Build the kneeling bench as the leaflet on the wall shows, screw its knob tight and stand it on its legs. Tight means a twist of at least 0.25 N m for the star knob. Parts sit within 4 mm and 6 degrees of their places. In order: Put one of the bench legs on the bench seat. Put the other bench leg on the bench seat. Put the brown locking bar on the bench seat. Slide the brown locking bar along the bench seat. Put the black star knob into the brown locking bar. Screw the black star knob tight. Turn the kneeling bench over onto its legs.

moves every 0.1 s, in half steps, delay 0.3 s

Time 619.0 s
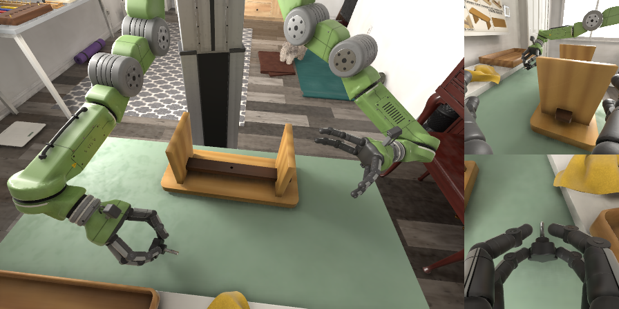C548 R461628292579557480476500403016t519483645i518515644m482527647r482475647e429571377 L568602336402500479479500598126t518591635i518409636m482409636r482591636e585563399

R514468507491486525500t500499500i500500501m500477492r500523491
R518468508490484528500t500493503i500510504m500487496r500513496
R523468508491484525500t500488504i500516506m500495499r500505499
R527468509491484525500t500492503i500511504m500491498r500509498
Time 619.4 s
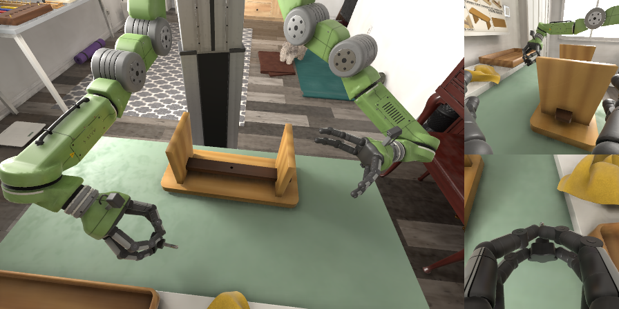C548 R462621293574565483483493402000t519491641i518503639m482526646r482476646e431569379 L568602336402500479479500598126t518591635i518409636m482409636r482591636e585563399

R530470512491482527500t500503499i500497499m500482495r500518494
R533470513490482528500t500515494i500481491m500470489r500530488
R534472514489484526500t500520490i500473485m500462482r500538481
R536474516491484525500t500513494i500482491m500464484r500536483
